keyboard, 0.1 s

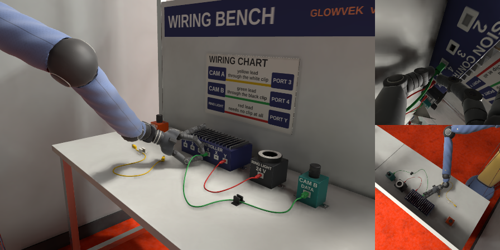R 54 470 1191, 90 42 11, 30 -79 53, 62, tips 0 -16 177, 15 127 155, -15 8 174. Base. Camera 518, 0 28 96, 100 -1 0

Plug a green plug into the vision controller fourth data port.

> d1 r1 w2 x15
